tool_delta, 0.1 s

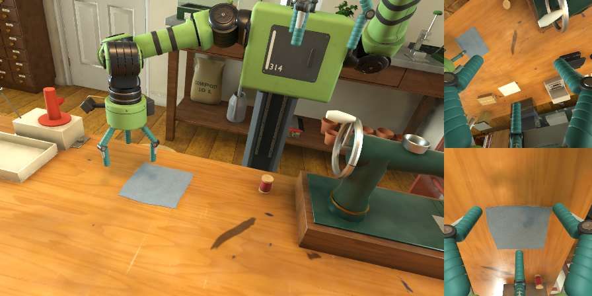R -165 406 559, 2 100 0, -32 1 95, 102. L 152 80 458, 0 100 0, 99 0 -17, 102. Camera 472, 7 53 84, 99 -13 0

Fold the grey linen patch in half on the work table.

R500500509500500500478 L500500500
